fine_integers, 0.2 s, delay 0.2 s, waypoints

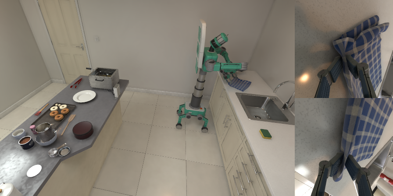R 394 -79 27, 57 -36 -74, 63 -39 67, 5. L 518 121 26, 53 -41 -74, 59 -45 67, 4. Base. Camera -424 -2171 1107, -15 80 -58, 98 19 1
39384,-7923,2664,21543,11928,4567,503,51845,12071,2624,21949,10862,4051,410,0,0,0

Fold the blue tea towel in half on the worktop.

39425,-7958,2682,21547,11937,4566,247,51867,11993,2632,21959,10856,4033,302,4,4,-1
